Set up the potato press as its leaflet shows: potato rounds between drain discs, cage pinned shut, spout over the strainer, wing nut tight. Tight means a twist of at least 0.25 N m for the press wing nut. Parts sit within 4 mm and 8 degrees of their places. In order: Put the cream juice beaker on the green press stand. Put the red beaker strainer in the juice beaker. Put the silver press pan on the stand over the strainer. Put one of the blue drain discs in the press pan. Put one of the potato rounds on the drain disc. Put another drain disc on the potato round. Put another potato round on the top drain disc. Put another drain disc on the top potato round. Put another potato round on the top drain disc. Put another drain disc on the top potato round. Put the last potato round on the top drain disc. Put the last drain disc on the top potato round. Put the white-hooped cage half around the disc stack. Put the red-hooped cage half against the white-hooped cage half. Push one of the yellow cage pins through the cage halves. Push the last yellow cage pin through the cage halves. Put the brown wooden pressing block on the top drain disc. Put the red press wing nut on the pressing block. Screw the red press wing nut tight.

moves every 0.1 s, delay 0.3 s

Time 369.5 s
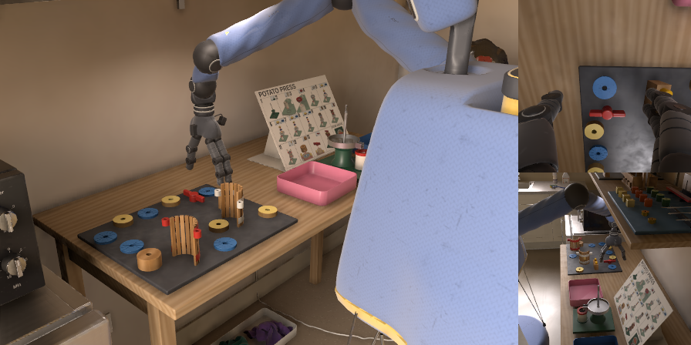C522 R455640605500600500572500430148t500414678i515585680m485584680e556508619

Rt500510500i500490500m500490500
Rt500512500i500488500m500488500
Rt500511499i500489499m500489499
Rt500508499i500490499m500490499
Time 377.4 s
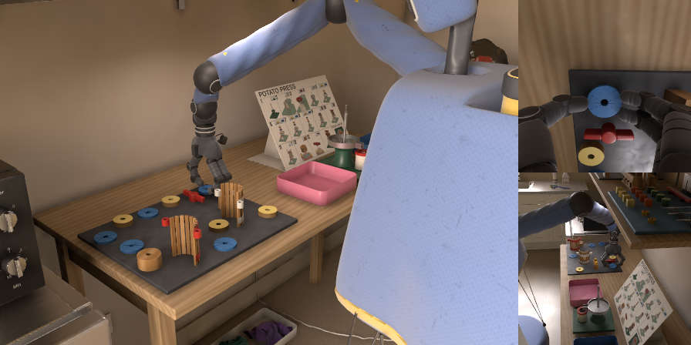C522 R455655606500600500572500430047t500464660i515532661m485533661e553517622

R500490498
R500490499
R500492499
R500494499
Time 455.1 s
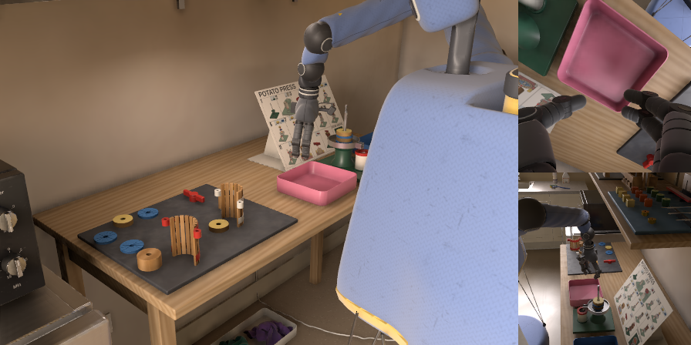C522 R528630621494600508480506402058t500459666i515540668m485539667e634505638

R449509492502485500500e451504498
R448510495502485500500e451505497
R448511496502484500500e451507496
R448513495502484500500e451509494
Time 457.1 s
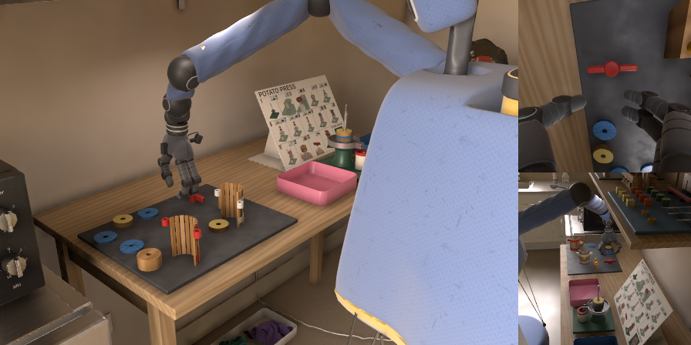C522 R434647583493600506567509427058t500459666i515539668m485539667e537512606

R477505478498497498500
R483504483499498498500
R491501491499499499500
R497500496
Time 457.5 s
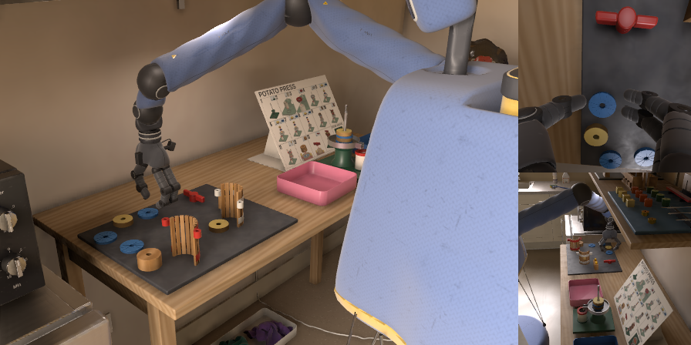C522 R420649571499600501577501436058t500459666i515539668m485539667e523517593

R501499500500500501500
hold
hold
hold
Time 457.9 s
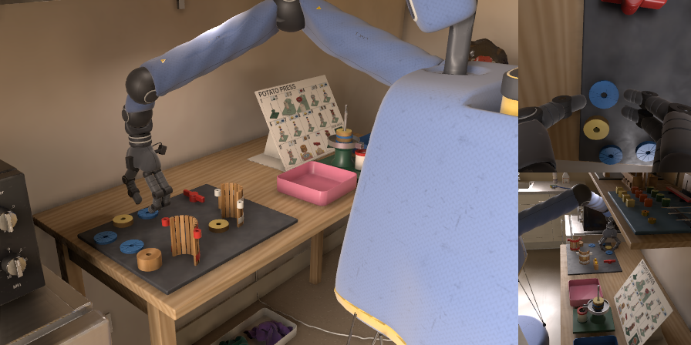C522 R417651568501600500577499437058t500459666i515539668m485539667e517520588

hold
hold
hold
R501499500
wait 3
R500501500
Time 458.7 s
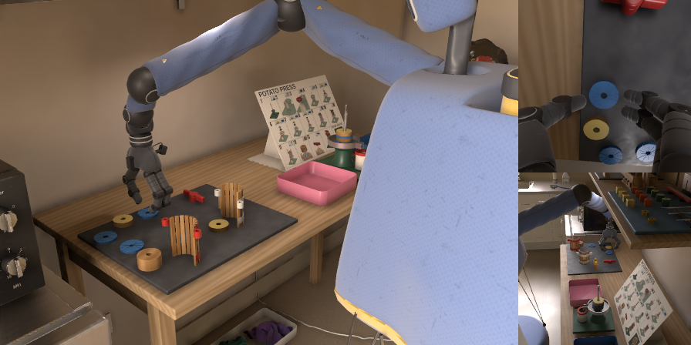C522 R417650568500600500577500437058t500459666i515539668m485539667e518520589

R500503500
R499505500
R499507500
R500509500
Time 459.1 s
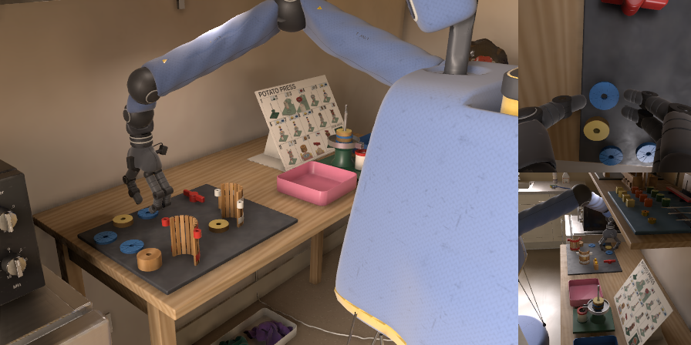C522 R417651568500600500577500437058t500459666i515539668m485539667e518520589

R500509499
R500507499
R500504499
hold
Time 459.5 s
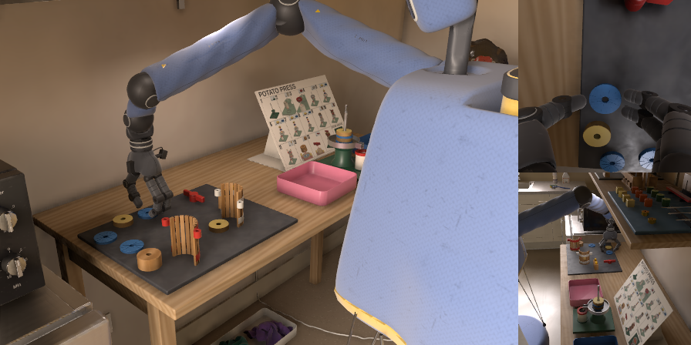C522 R417655569500600500577500437058t500459666i515539668m485539667e517522589

hold
hold
R501501498t500504495i500495493m500495493
R501502498t500505493
R501502498m500496494
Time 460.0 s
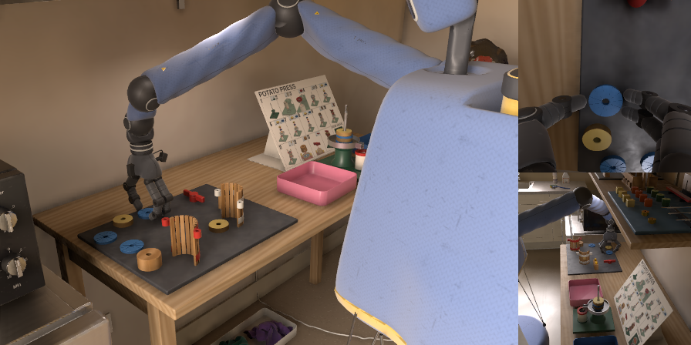C522 R417656569500600501577500437058t500459666i515539668m485539667e516524590

Ri500496498m500496498
Rt500501499i500496499m500496499
Rt500501500m500495500
Rt500498504i500499499m500499500
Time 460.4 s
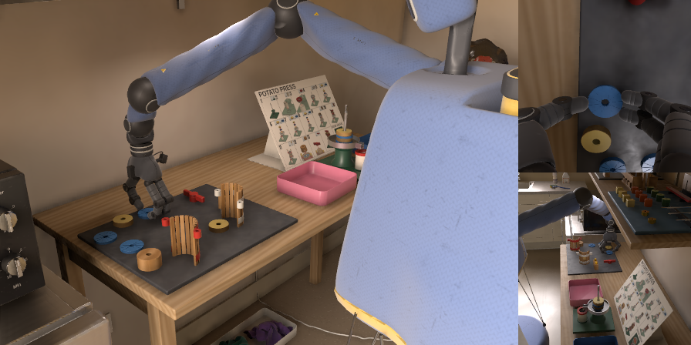C522 R417657568500600500577500437048t500464659i515534661m485534661e516525590

Rt500501503i500498499m500499499
Rt500504501i500497498m500497498
Rt500504500i500497499m500498499
hold
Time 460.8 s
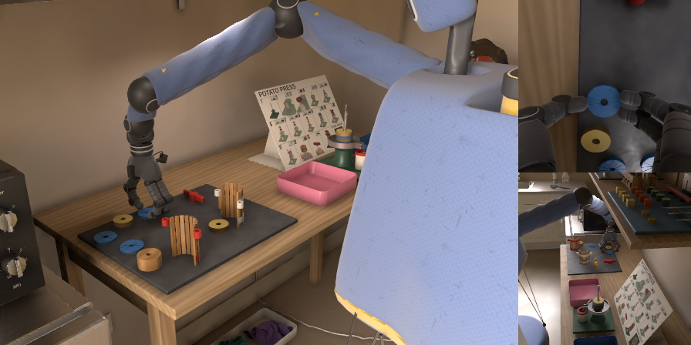C522 R417657568500600500577500437047t500463660i515532661m485532661e516524590

hold
R500498499t500503499
R500496499
R500494499
R501492499t500504497i500496499m500497499
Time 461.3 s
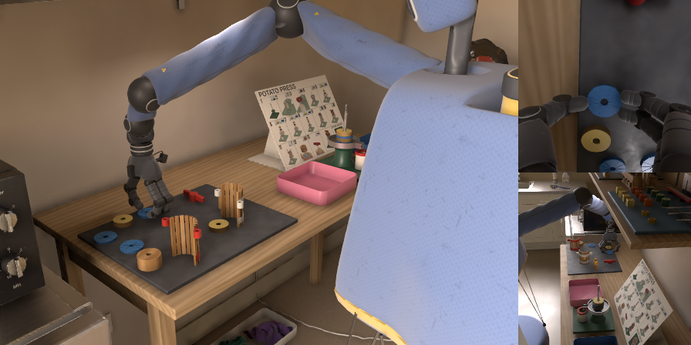C522 R417657568500600501577500437047t500463661i515532660m485533660e516524590

R501490500
R501490500t500506497m500496499e500495497
R500491500
R500491499
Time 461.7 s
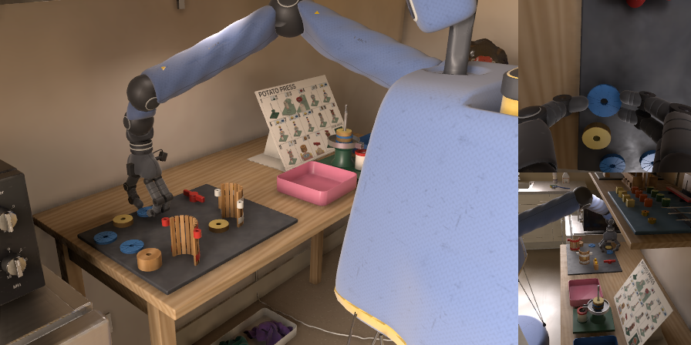C522 R417655568500600500577500437047t500463661i515532660m485532660e517523590

R501493499
R501494499
hold
hold
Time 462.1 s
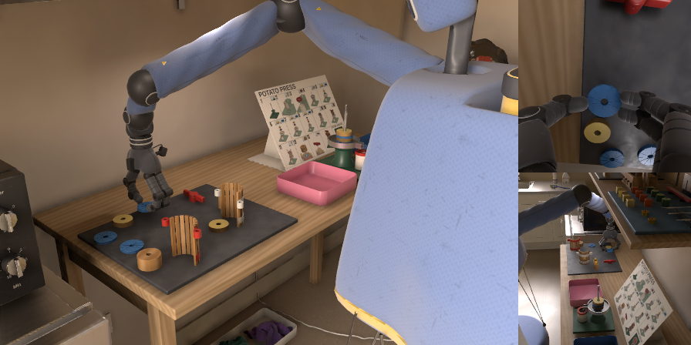C522 R417652569500600500577500437047t500463660i515532661m485532660e517520589

hold
R507496505501500501500
R515493511502501502500
R524491519502503503500
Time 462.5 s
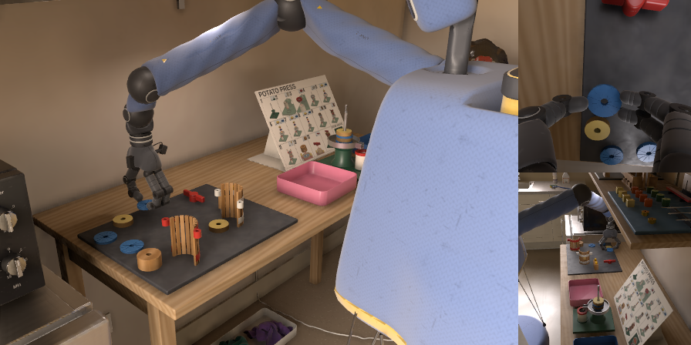C522 R417650569500600500577500437047t500463660i515532661m485532660e518520589

R531491524502505503500
R536492530503509504500e535489532
R539493532503513505500e539490534
R539494533503515505500e540493534
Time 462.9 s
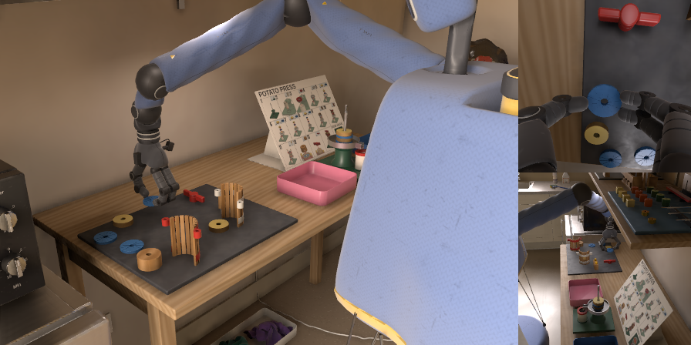C522 R422648573498600503576503435047t500463660i515532661m485532660e524517594

R538494533502515504500e538495531
R538494533501513502500
R539493533500511501500
R540494534499510500500
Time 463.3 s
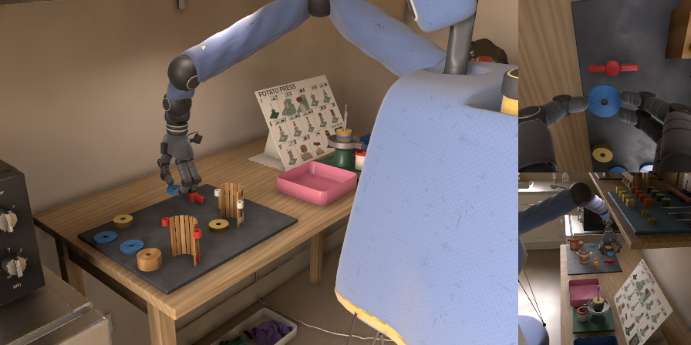C522 R437646587491599508564511424047t500463660i515532661m485532660e540512609

R540494534499509500500e540498523
R541493530499510500500e541496520
R542491525499511500500e542496519
R545487515499512500500e543495518
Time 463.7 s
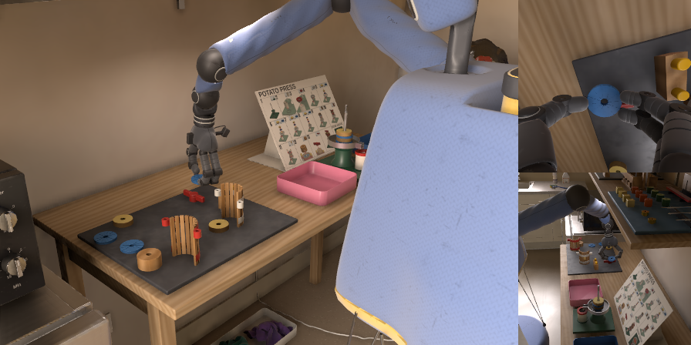C522 R453644601490599509550513414047t500464660i515532661m485532660e557510621

R547484506499512500500e543493514
R549482503498513500500e546492512
R551481504498514499500
R551479504498514499500
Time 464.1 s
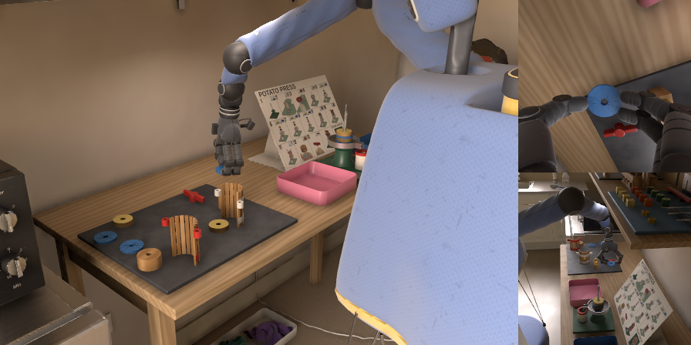C522 R471641613490599509536512407047t500464660i515532661m485532660e576507629

R550478503498513499500
R549478502498513499500e550494505
R549478503498514499500e551493502
R549478504498514499500e552496501
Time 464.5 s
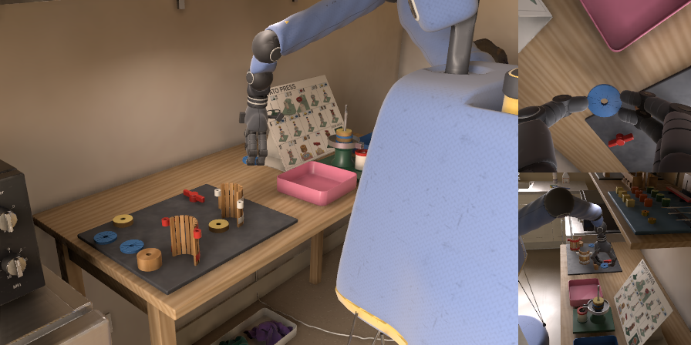C522 R492633615491599509517510402047t500464660i515532661m485532660e597504634

R548478507497514498500e552499501
R546477512497515498500e550500499
R544475517497517497500e548500497
R543474519497517497500e545500496
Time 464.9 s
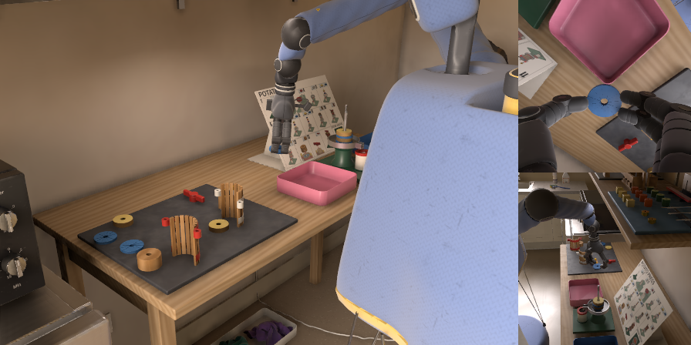C522 R513625617492599508497507400047t500464660i515532661m485532660e619501635

R542474519497517497500e543501495
R542475519497517497500e541502494
R542476519498517496500
R542477522498516497500
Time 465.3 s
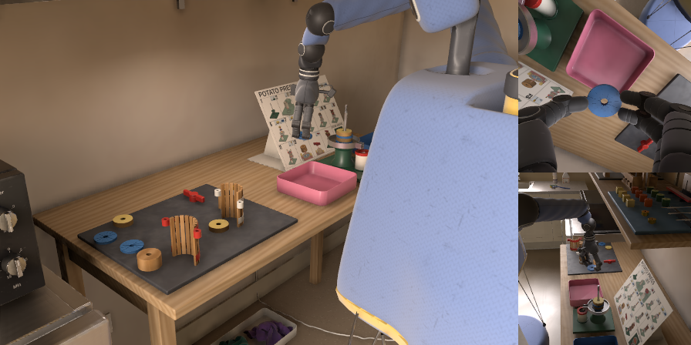C522 R532615624495600505475503403047t500464660i515532661m485532660e641501634

R541478526498516498500e540509493
R538483534500515499500e537511494
R532488541502513500500e531513496
R527491545503512501500e528516498
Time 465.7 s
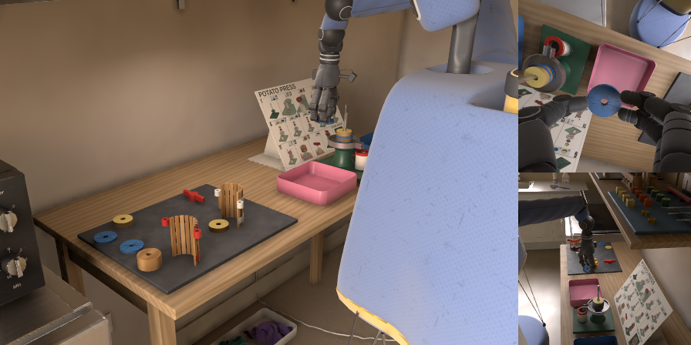C522 R549606632498600501453500412047t500464660i515532661m485532660e659503632

R524493544503511502500e524515499
R520495543503508501500e516512500
R514497541502505500500e507508502
R507500533e500506503
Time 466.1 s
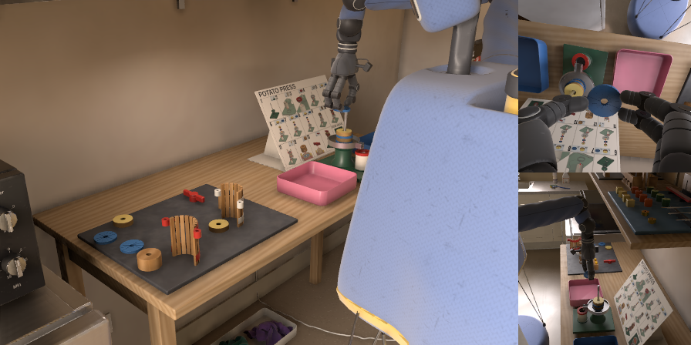C522 R563601649496600502437499423047t500464660i515532661m485532660e673508630

R504501523e498504503
R502501511e499503502
Re501502501
R500498499
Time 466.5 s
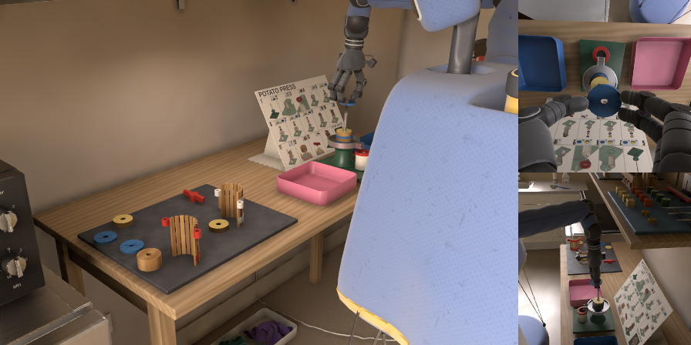C522 R570600666495600503430499428047t500464660i515532661m485532660e677512630

R499498499501500500500
hold
hold
hold
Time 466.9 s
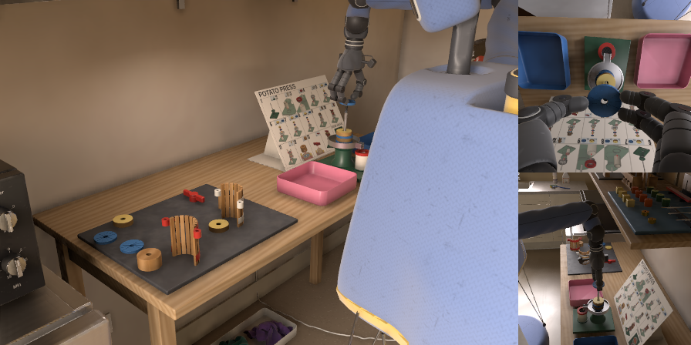C522 R570601669496600504430500428047t500464660i515532661m485532660e677512630

hold
R500498498
R500498497
hold
R499498497
hold
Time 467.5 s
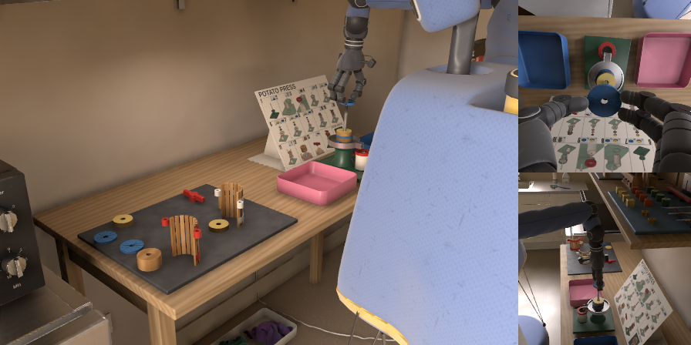C522 R570601669495600505430500428047t500464660i515532661m485532660e677512630

hold
R500498499
R500499499
R500500498
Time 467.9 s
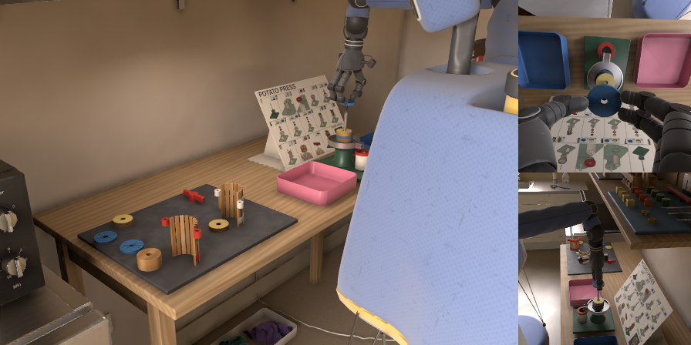C522 R570601668495600505430500428047t500464660i515532661m485532660e677512630

R500502498
R499503498
R499504498
R499505499
R500505499
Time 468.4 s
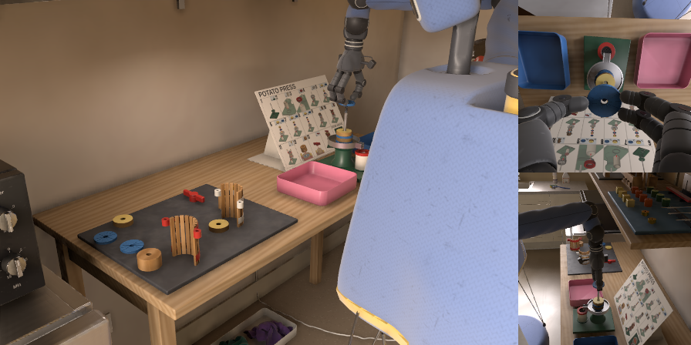C522 R570602668495600505430500428047t500464660i515532661m485532660e677512631

R500505499
R499505498
R499505498
R499507498499500499500
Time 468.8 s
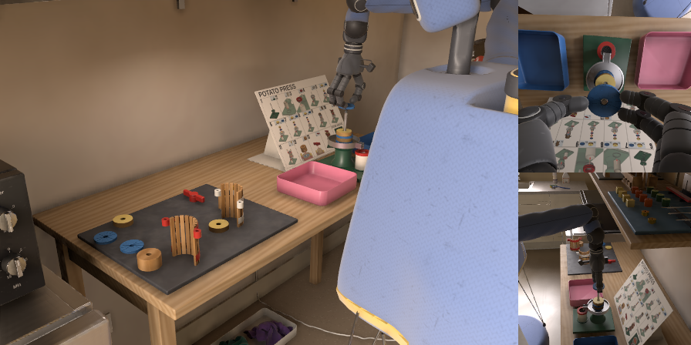C522 R570605669496600505430500428047t500464660i515532661m485532660e677514631

R499511498498500498500e493501504
R499516499498500497500e491502505
R500519499497500497500e491505507
R501522499e493508507
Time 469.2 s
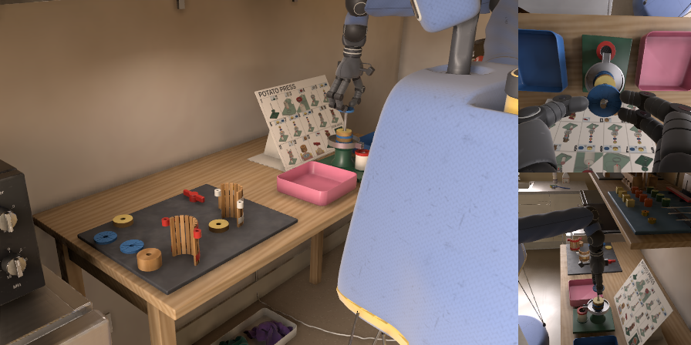C522 R570608668496600504430500428047t500464660i515532661m485532660e676515632

R501522498499500499500
R500519498
R500515498
R500512499
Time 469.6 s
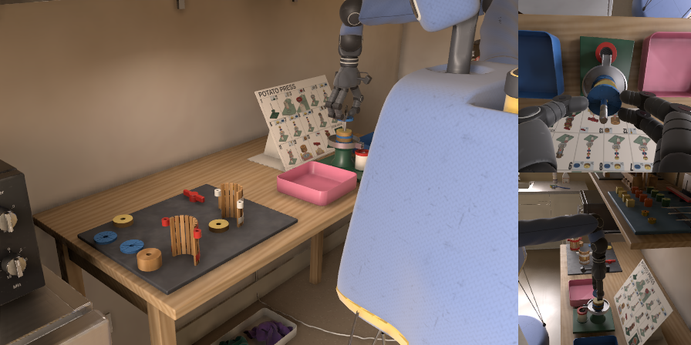C522 R570617669500600500430500428047t500464660i515532661m485532660e672515634

R499508499
R499503499
R499500499
hold
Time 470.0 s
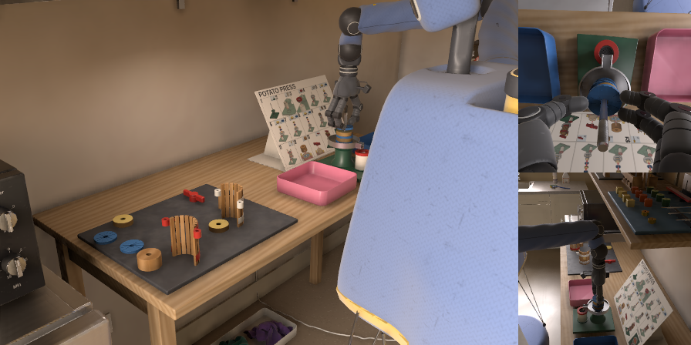C522 R570624668500600500430500428047t500464660i515532661m485532660e672519636

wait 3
Rt500503499i500498500m500498500
Rt500500501i500499500m500499500
Rt500498503i500502500m500502500
Rt500497504i500503500m500503500
Rt500495506i500507505m500507505
Rt500498505i500507508m500506508
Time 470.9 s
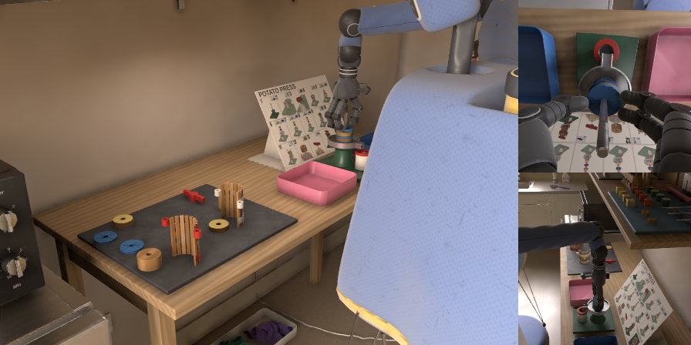C522 R569625669500600500430500428047t500464660i515532661m485532661e672520636

Rt500498503m500506508
Rt500498502
Rt500499499m500501501
Rt500500499
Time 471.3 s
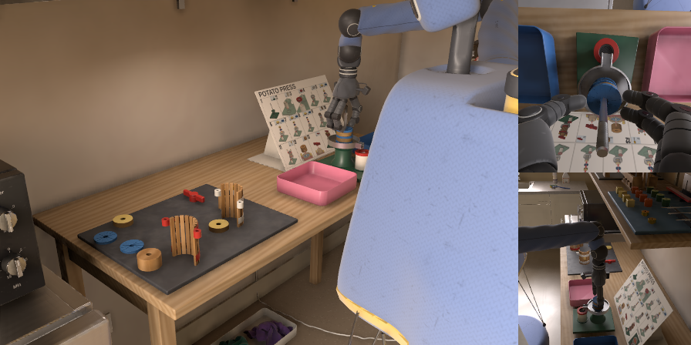C522 R569625669500600500431500428057t500459666i515539665m485538665e672519636

hold
hold
hold
hold
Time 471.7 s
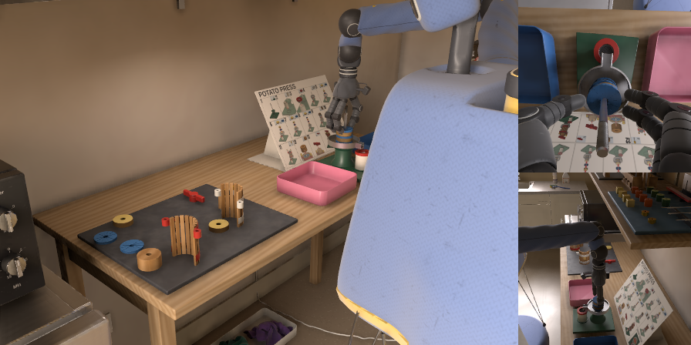C522 R569625669500600500431500428061t500458667i515541669m485541669e672519636

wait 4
R505496493
R512493486
R519490477500499500500e522504492
R520489470499498500500
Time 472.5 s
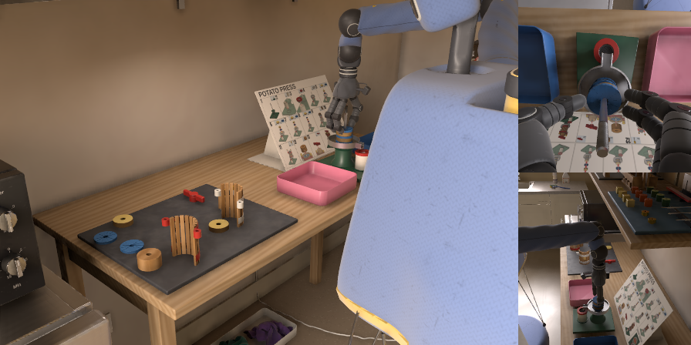C522 R570625668500600500430500428060t500459667i515541669m485541669e672519636

R510491461499497499500
R496495456499497499500
R481497455500497499500e487490501
R471499457499497499500e477485503
